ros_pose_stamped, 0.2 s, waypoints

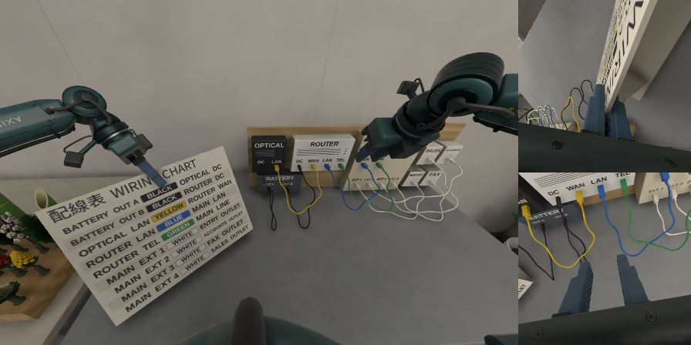R 469 -289 1104, 52 0 -85, 0 -100 0, 30. L 462 229 1049, -17 -51 -85, 70 54 -46, 3. Base. Camera 116 -4 1328, 80 -4 -60, -5 -100 0
right_pose: {position: {x: 0.4688, y: -0.2891, z: 1.1044}, orientation: {x: -0.962, y: -0.001, z: -0.273, w: 0.002}}
right_gripper: {position: 0.0296}
left_pose: {position: {x: 0.4624, y: 0.2289, z: 1.0489}, orientation: {x: 0.390, y: 0.878, z: -0.277, w: 0.027}}
left_gripper: {position: 0.0028}
base: {forward: 0.0000, left: 0.0000, turn_left: 0.000}

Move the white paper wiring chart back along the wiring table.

right_pose: {position: {x: 0.4682, y: -0.2891, z: 1.1047}, orientation: {x: -0.962, y: -0.001, z: -0.273, w: 0.002}}
left_pose: {position: {x: 0.4583, y: 0.2251, z: 1.0489}, orientation: {x: 0.457, y: 0.845, z: -0.278, w: 0.005}}
left_gripper: {position: 0.0006}
base: {forward: 0.0000, left: 0.0005, turn_left: 0.000}
